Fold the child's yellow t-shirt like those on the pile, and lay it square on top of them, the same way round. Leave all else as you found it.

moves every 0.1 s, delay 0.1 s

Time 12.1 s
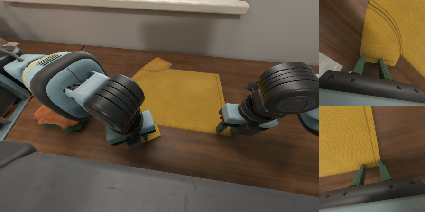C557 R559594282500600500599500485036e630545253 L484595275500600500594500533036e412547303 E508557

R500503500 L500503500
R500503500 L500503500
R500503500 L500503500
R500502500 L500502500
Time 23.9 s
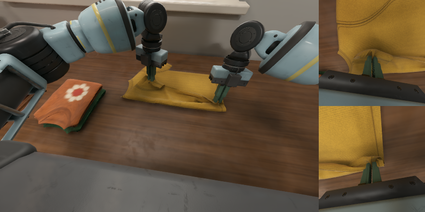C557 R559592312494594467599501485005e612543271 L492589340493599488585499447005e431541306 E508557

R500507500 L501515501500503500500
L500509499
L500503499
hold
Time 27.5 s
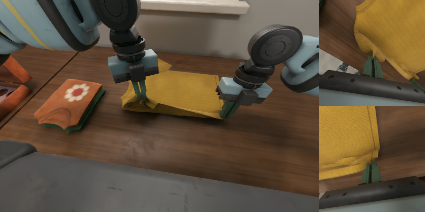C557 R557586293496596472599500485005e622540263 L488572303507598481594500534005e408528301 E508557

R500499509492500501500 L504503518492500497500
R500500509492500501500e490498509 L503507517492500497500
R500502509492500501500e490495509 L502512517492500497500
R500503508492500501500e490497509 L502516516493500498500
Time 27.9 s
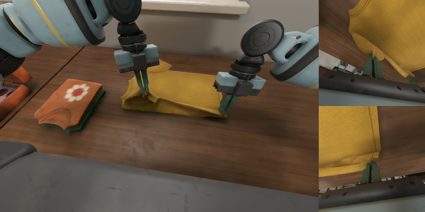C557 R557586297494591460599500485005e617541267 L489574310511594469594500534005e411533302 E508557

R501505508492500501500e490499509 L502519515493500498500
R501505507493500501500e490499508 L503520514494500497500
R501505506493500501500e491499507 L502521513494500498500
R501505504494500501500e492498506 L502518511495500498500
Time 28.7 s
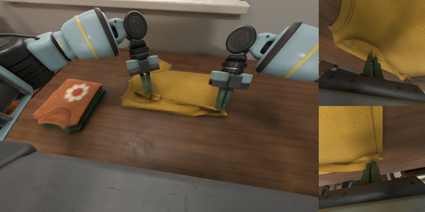C557 R558589302492582443599500485005e610539273 L491588321517586453594500533005e417543304 E508557

R500501500
hold
hold
hold
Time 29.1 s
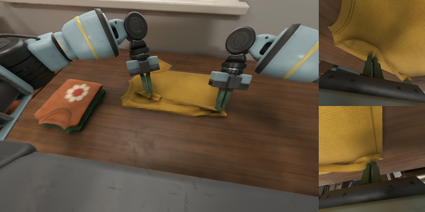C557 R558590302492582443599500485005e610540273 L491588321517587453594500533005e417544304 E508557

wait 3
R500500501 L501500504
R501500503e499495501 L501500507
R501500504e498491501 L501500508
R501500503500500501507e498492501 L501499507500499500507
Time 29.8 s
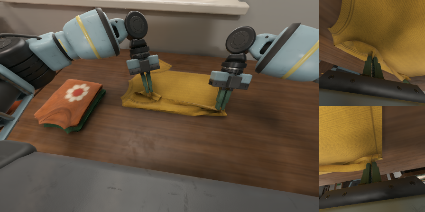C557 R558589302492582443599500485005e610538273 L491588322517587453594500534005e418543305 E508557

R500500502e499495500 L501499504
Re499500501
hold
R500500501 L500500501
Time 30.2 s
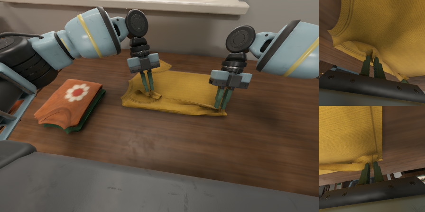C557 R558589303491582443599501485012e609536273 L491588324517587453594500534012e419543305 E508557

R501501504503500499500 L500500506502502501500
R502502508505500499500 L501500511505503502500
R503501511506500499500 L502501513508504503500
R503501514508500499500 L502502514509505503500
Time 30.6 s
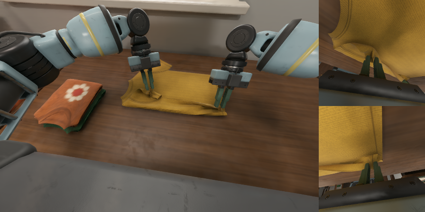C557 R559590305492584446599500485012e609536273 L491588327515588456595500532012e421542305 E508557

R503501515509500499500 L501501516509506502500
R503500515509500499500 L501499517510507502500
R503498515510500498500 L500498515510508502500
R503496515511500498500 L500497515510508502500
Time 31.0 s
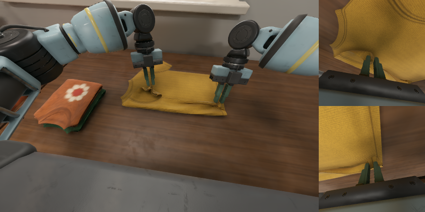C557 R560590311493590457599501485012e610535273 L492588334508594468597500523012e426540306 E508557

R503495516511500498500 L500497515511509502500
R503494516511500499506 L500496515511509502505
R503491514511500499500 L500495514510509501500e503488500
R503490513511500498508 L500493514510509500505e499489499
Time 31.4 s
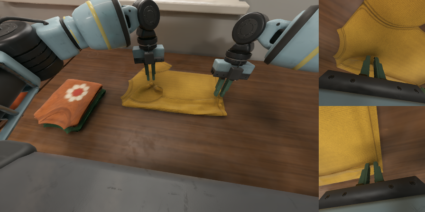C557 R561588318496596473599500485015e611532272 L492587340502598482600500510017e428537306 E508557

R503489513510500498500 L500490512510509500500
R503489512509500499504 L499489511509508500505
R504488511509500499500e503490496 L499488510509508500500
R504487510508500499503 L500489509508507500503
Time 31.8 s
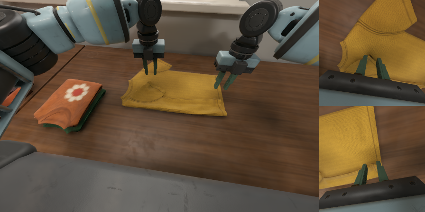C557 R563583324498599488599500485027e612529270 L492583346500600497600500496027e427532306 E508557

R503488508507500499500 L501489507507506500500
R502491507506500499500 L501491505506505499500
R501494504 L500495503
L500498501
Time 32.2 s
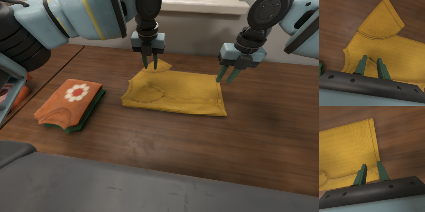C557 R564578328500600499599500486030e613526269 L492578349501600508599500487030e426530305 E508557

R500501500500500500500 L500500500
hold
R500500500
hold
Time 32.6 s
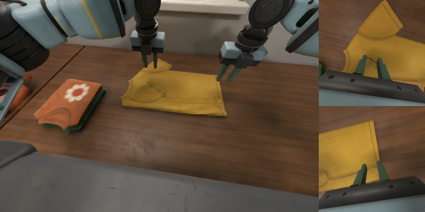C557 R564578328500600500599500485030e613526269 L492578349501600508599500486030e426529305 E508557

B502503500
B509509500
B517517500
B524524500
B526526500
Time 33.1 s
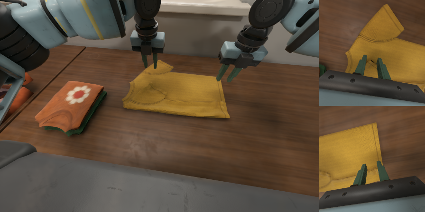C557 R564578328499600500599501486030e613526269 L492577350501600509599500486030e425529306 E508557

B524524499
B518518499
B510510500
hold
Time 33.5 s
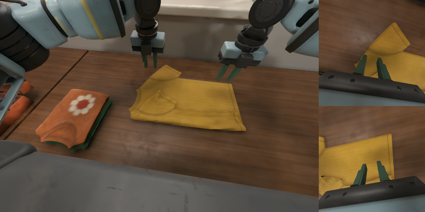C557 R564578328500600500599500485030e614525268 L492578349501600508599500486030e426529305 E508557

hold
hold
hold
hold
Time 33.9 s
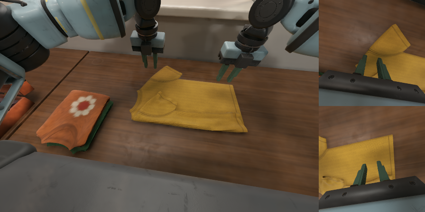C557 R564578328500600500599500485030e613526269 L492578349501600508599500486030e425529305 E508557

hold
R501500500500500500504 L501500501500501500504
R505503503 L505503505501504500500
R509507505501500500500 L511507509502507499500
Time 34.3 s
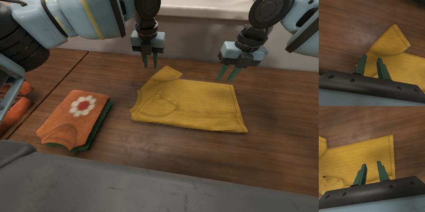C557 R564578328500600500599500486034e613526269 L492578350501600508599500486034e426529305 E508557

R512509507502500500500 L515509513502509499500
R513509509 L517509516502511499500
R515510510502500499500 L519510518503513499500
R517511510502500499500 L520512520504514499500
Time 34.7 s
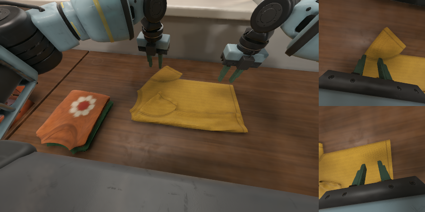C557 R569581331500600502599501486034e615528268 L498581355504599511596499472034e432532306 E508557

R517512511502500500500 L520512520504514499500
R516511511502500500500 L520511520503513499500
R515511510502500499500 L519511519503513499500
R515510509 L518510518503512498500
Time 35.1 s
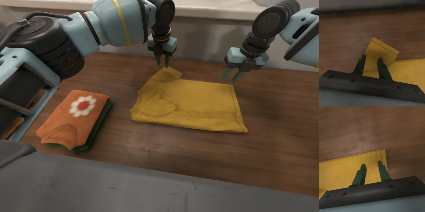C557 R577587337501600505599500486034e616531268 L508587365508599514587500451034e447537306 E508557

R512509507502500500500 L515508516503510498500
R510507506 L512506513503508499500
R505504503 L507503507502505500500
R501501501
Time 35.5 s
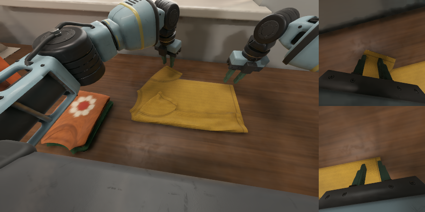C557 R582590339501600507599500486034e617533267 L514590371512598516579500439034e456539304 E508557

hold
L500500500
hold
R500503500 L501503500499500500500
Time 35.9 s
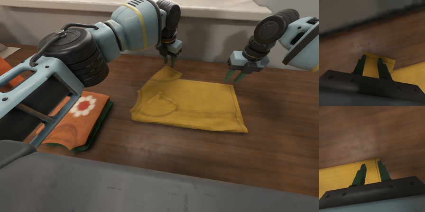C557 R582591340501600507599500486034e617533267 L514590371513598516578500438034e457539304 E508557

R499506499499500500500 L501506500499501501500
R499509499498500500500e497500503 L502508500498502502500
R499510500498500500500 L502508501498502502500
R499509500 L503508501498502501500
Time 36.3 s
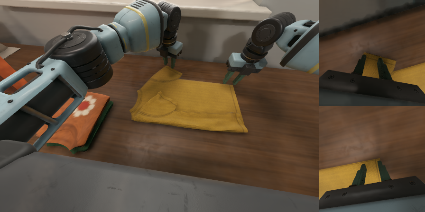C557 R582593339501600505599500486034e616534268 L515593371511598514578500437034e461540303 E508557

R499508500499500500500 L503507501499501501500
R499504500
hold
L500500501500500500500
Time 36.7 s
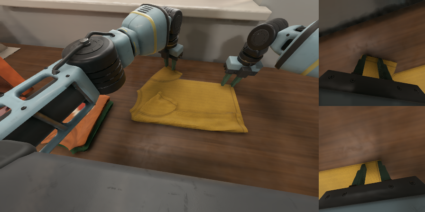C557 R582596339501600504599500486034e615535269 L516595372510599512576500435034e468541300 E508557

L500500500
hold
hold
hold
